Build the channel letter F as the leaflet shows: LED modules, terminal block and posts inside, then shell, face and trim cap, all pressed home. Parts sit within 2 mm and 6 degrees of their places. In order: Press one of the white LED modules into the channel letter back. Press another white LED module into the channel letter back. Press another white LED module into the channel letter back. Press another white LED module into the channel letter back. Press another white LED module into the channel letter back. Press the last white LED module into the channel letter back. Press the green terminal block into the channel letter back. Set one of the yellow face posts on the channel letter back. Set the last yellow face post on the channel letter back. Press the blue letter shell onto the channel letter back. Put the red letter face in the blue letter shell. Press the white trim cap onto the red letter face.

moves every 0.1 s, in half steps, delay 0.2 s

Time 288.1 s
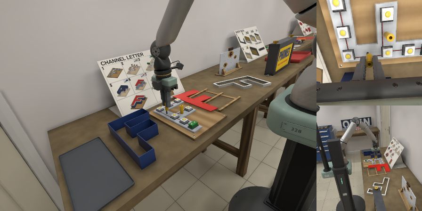C527 R501580401500600500562500421013e551451375

R496502505
R498502504
R500502500
R500504497
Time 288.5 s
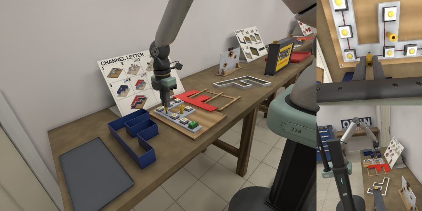C527 R500580402500600500563500422013e551451375

R500504500
R500504500
R500506500
R500506500
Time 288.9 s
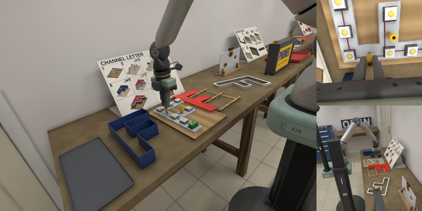C527 R500581402500600500563500422013e550452375

R500506500
R500508500
R500508500
R500508500
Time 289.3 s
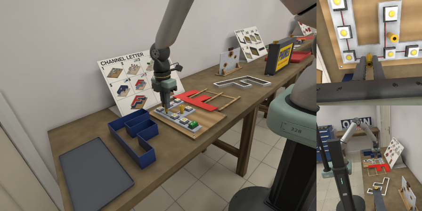C527 R500582402500600500563500422013e550453376

R500508500
R500506500
R500504500
R500506500
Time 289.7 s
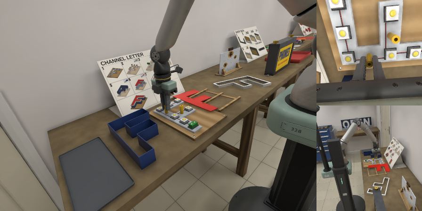C527 R500584402500600500563500422013e549454376

R500506500
R500504500
R500504500
R500506500
hold
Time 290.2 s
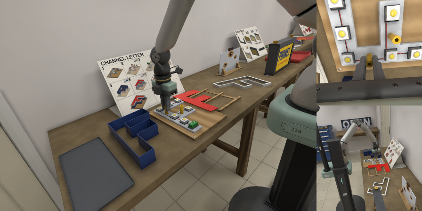C527 R500585402500600500563500422013e548454377

R498508501
R498510501
R500512500
R500514500
R498500501
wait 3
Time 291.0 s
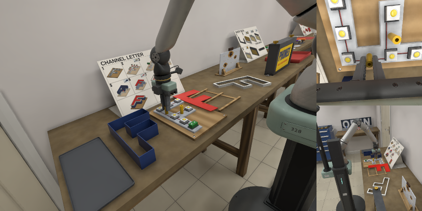C527 R500585402501600500563499422013e548454377

hold
hold
R500500500500500500521
hold
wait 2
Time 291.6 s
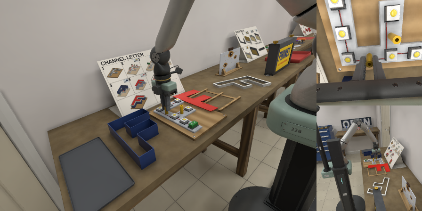C527 R500585402501600500563499422028e548454377

hold
R500496500
R500488500
R500476500
R500464497500500500507
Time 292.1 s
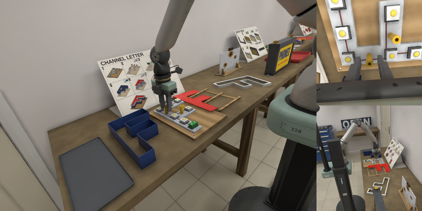C527 R500584402500600500563499422034e548454377

R491456487
R477454472500502500519
R464462457
R454476444500502500510
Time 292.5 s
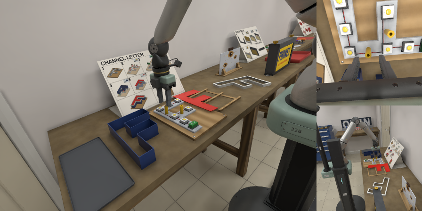C527 R498576400500600500562500422055e552450374

R451490437
R450498435
R448502436500502500500
R448504436
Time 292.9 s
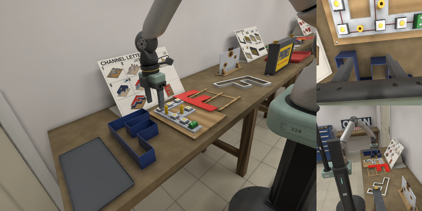C527 R490571389500600500561500421070e550449367

R452508438
R454512444500502500500
R463520456
R475528469
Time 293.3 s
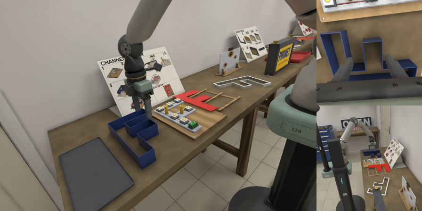C527 R477573373501600500560500420070e543453360

R487528482
R494522492
R499512498
R500506500
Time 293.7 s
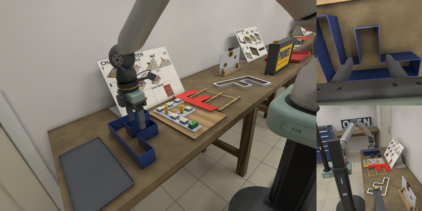C527 R472578367501600500560499420070e538458356

hold
hold
hold
R500504500
R500510500
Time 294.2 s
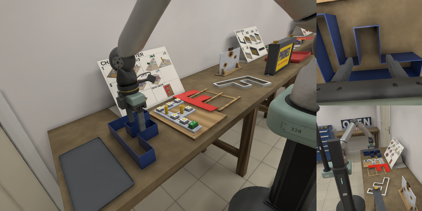C527 R472579367500600500560500420070e537459356

R500518500
R500522500501500502500
R500524500
R503524500
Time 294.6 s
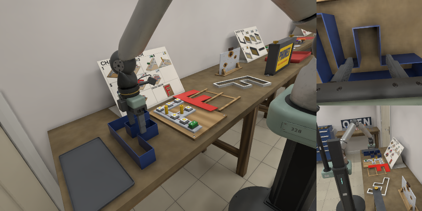C527 R472582367500600500560500420070e536460357

R501520502
R500512500500498500500
R499506498
hold
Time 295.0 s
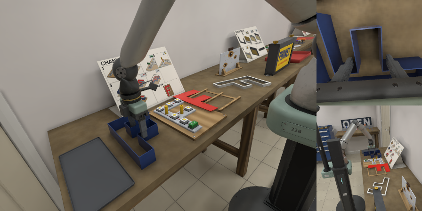C527 R472587367500600500560500420070e534462357

hold
R500500500500500500460
R500500500500500500460
R500500500500500500460
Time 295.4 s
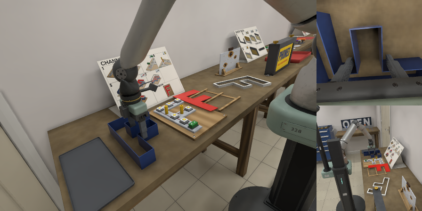C527 R472588367500600500561500420068e533463357

R500500500500500500490
R500500500500500500490
R500500500500500500490
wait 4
R500492500
R501484502
R501472502
R500460500
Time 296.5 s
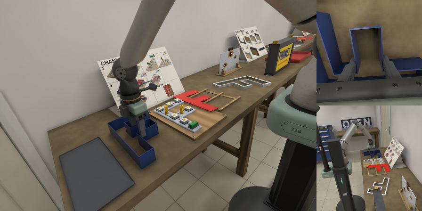C527 R472586367500600500561500420053e534462357

R499446498
R503438500
R521442515
R540454531
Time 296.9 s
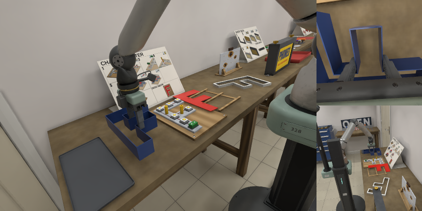C527 R472577367500600500561500420053e538458356

R554472540500498500500
R561488542
R563496546
R564500547
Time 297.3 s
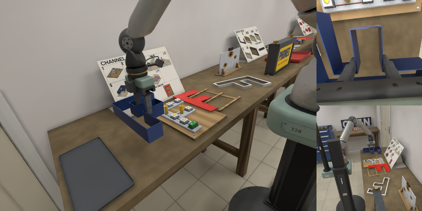C527 R482568374500600500561500421053e547450358

R564500547
R566500546500498500500
R566498546
R563498546
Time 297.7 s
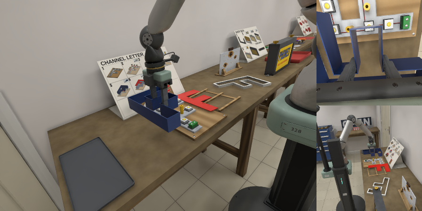C527 R496568384499600500562501421053e554445362

R558502542
R554502537
R545504531
R533506525
